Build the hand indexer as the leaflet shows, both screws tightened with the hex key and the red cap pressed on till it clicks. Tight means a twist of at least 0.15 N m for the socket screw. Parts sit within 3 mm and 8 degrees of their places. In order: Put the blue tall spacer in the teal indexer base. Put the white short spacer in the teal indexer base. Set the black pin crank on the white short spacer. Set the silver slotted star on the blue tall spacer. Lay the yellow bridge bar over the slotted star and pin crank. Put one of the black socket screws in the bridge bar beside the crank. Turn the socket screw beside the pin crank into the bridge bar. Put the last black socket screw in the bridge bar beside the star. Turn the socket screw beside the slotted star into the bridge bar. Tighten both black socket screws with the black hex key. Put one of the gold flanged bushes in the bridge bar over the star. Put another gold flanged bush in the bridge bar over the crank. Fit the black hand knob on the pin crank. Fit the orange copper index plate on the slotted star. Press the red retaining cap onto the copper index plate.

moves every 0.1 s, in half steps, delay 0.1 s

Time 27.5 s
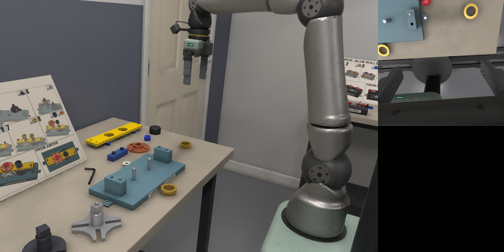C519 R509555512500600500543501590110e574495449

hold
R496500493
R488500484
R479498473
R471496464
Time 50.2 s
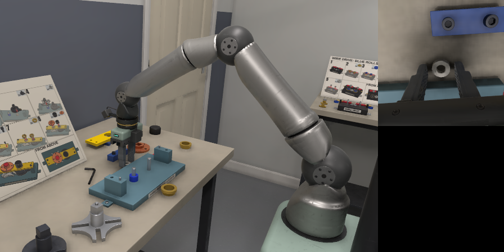C519 R458625496500600500543500590037e530521464

R500500500
hold
R500500500500500500495
hold
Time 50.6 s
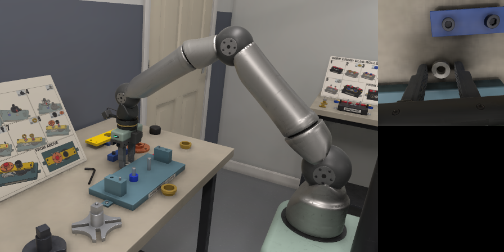C519 R458625496500600500543500590037e530521465

R500500500500500500495
hold
R500500500500500500495
hold
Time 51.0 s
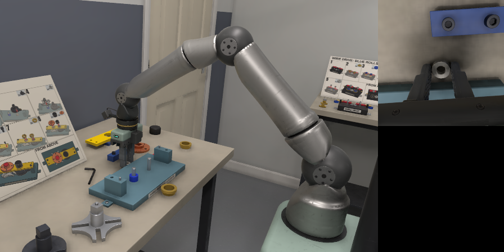C519 R458625496500600500543500590025e530521465

R500500500500500500495
hold
R500500500500500500495
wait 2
R500492500
R500482500
R500472500
R498464501
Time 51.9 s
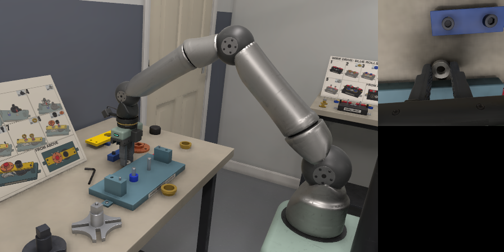C519 R458624496500600500543500590025e531520464

R500456500
R503452498
R511456491
R520462483
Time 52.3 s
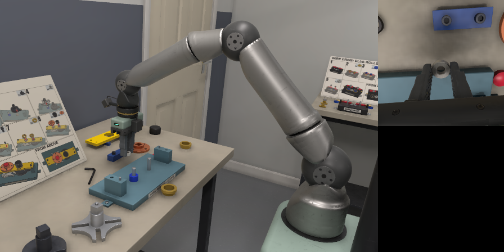C519 R458614495499600500543500590025e534517463

R525464480
R527464479
R535478472
R545494466
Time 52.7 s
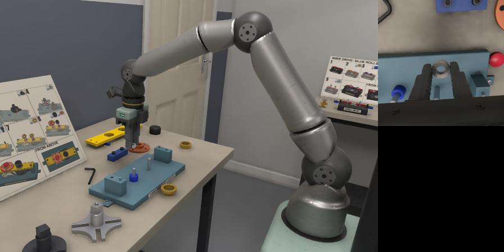C519 R463606491499600500543500590025e540511459

R550500463
R551502464
R541514471
R528524481
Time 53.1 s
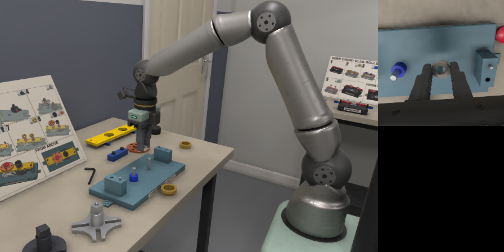C519 R474605483499600500543500590025e549504454

R514518489
hold
hold
hold
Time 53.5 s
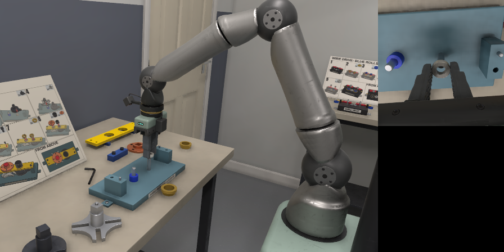C519 R478608481499600500543500590025e551503453

hold
R500506500
R500510500
R500512500
R500510500
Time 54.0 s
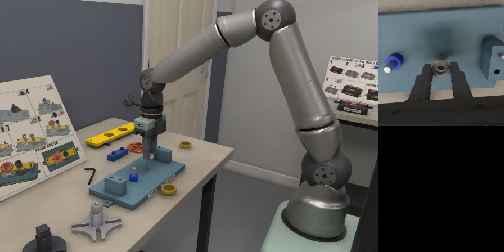C519 R478610481500600500543500590025e550503453

R500510500
R501510502
R498510501
R498510501
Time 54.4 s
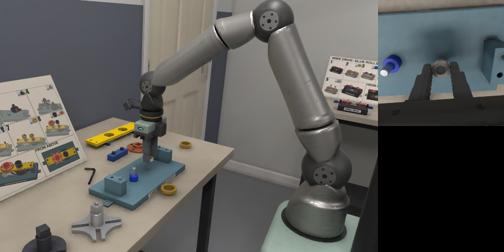C519 R478612481500600500543500590025e549504454

R500510500
R500510500
R500510500
R500510500
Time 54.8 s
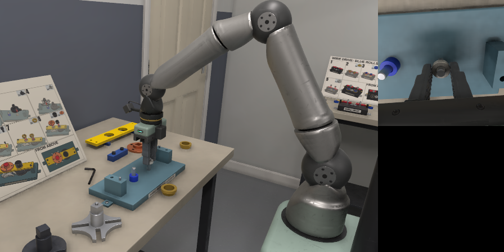C519 R478614481500600500543500590025e548505454

R501510502
R501510502
R498510501
R500510500
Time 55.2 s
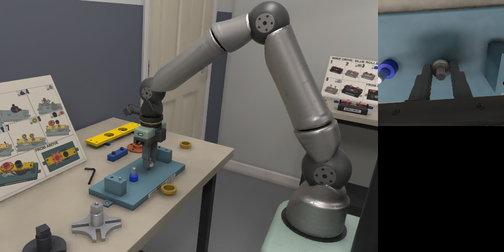C519 R478617481500600500543500590025e547505454

R500510500
R500512500
R500510500
R499506503
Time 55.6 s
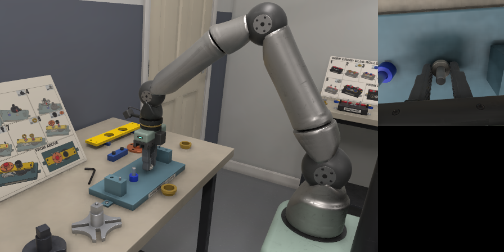C519 R478619481500600500543500590025e546506455

hold
R501502502
R500504500
R500504500
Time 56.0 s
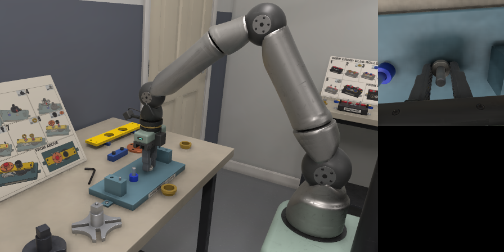C519 R478620481499600500543500590025e545506455

R500504500
R500504500
R500504500
R500506500
hold
R500500500
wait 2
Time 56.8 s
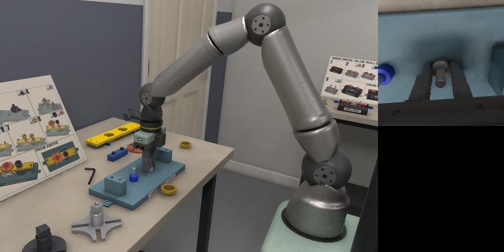C519 R478620481500600500543500590025e545507455

hold
hold
hold
R500500500500500500515
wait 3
R500492500
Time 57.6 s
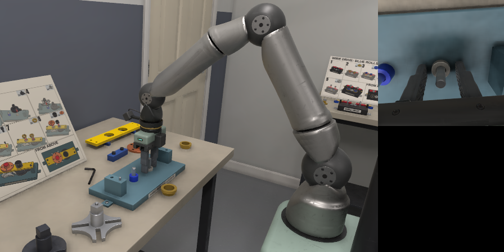C519 R478620481500600500543500590040e545507455

R500482500
R500470500
R498464501
R500454500
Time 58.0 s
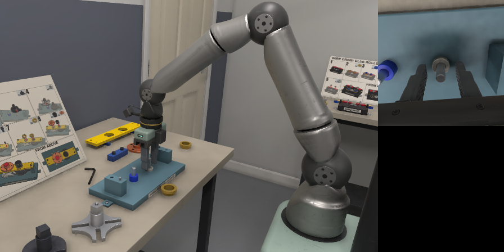C519 R478617481500600500543500590040e547505454

R498446497500502500505
R488450472500512500500
R476460449499522498505
R473464439499526498500
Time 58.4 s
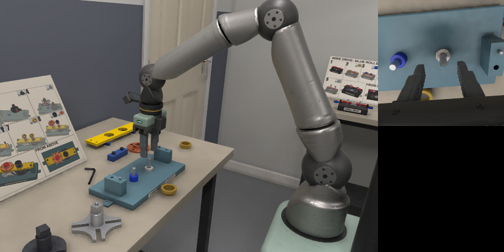C519 R477606478499600500547500588045e551503451

R474466441500528500500
R475476443500530500500
R476490445500532500500
R477496446498532501500
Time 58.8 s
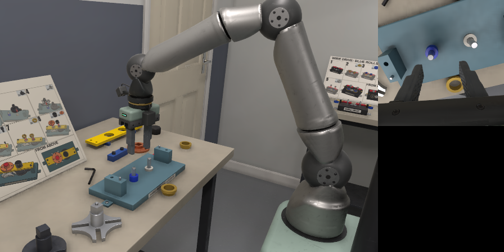C519 R471599467500600500562500578050e550502446

R477496446498534501503
R475496447500534500500
R472496447500532500500
R475496447500532500500
